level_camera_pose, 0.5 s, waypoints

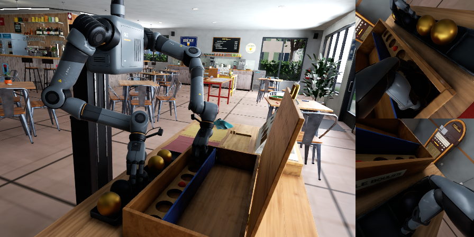R -123 447 771, 0 100 0, 1 0 -100, 95, tips 17 -9 123, 29 102 124, 6 103 125, -13 40 66. L 132 438 972, 19 97 15, 48 -23 85, 66, tips 17 -6 124, 27 -88 125, 6 -89 125, -13 -42 57. Base. Camera 495, 1 26 97, 100 -6 0
R469612443500600500501500400095t500500500i500500500m500500500r500500500 L533610493519597515548477585066t500500500i500500500m500500500r500500500 B500500500

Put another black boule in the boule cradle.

R469612443500600499501499400081t500508501i500492501m500494500 L533611492519597515548477585052t503470496i499516499m500514498r500499500
